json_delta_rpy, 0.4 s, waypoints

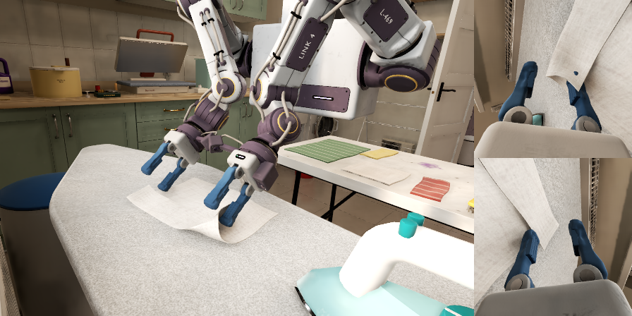R 417 -91 924, 80 -1 -61, 61 -1 80, 40. L 422 88 924, 79 0 -61, -61 0 -79, 40. Base. Camera 708 357 1135, -72 -62 -31, -66 75 4

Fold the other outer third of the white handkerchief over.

{"right": {"position": {"x": -48.8, "y": 3.1, "z": 3.9}, "rotation": {"roll": 0.3, "pitch": 24.3, "yaw": 0.4}, "grip": 0.67}, "left": {"position": {"x": -50.9, "y": 1.7, "z": 3.8}, "rotation": {"roll": -0.1, "pitch": 24.3, "yaw": -0.4}, "grip": 0.66}, "base": {"forward": -0.1, "left": 0.1, "turn_left": 0.0}}
